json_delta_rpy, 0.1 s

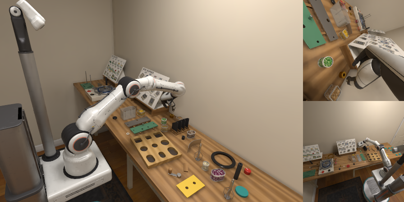R 834 203 116, 48 11 -87, -22 98 0, 31, tips 21 30 177, 22 103 179, 9 62 105, -14 57 94, -30 55 85. Base. Camera -42 -739 748, 54 74 -41, 82 -57 5

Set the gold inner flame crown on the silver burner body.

{"arm": {"position": {"x": 6.3, "y": 3.7, "z": -9.0}, "grip": 0.23}}
